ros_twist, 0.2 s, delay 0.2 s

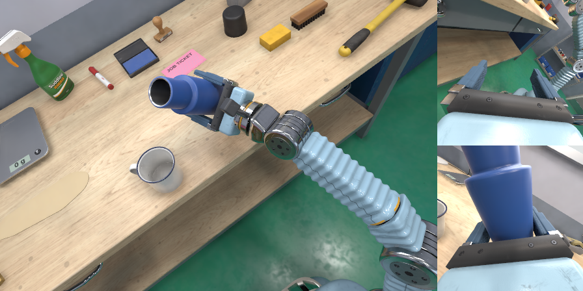R 666 -104 1036, 93 36 0, 29 -74 61, 79. L 367 300 848, 48 -80 -36, -67 -60 43, 94. Camera 268 4 1487, 49 -14 -86, -56 -81 -18

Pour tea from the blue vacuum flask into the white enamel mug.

right_twist: {linear: {x: 0.017, y: 0.042, z: -0.038}, angular: {x: -0.61, y: -0.24, z: -0.03}}
right_gripper: {position: 0.056}
left_twist: {linear: {x: 0.000, y: 0.000, z: 0.000}, angular: {x: 0.00, y: 0.00, z: 0.00}}
left_gripper: {position: 0.094}
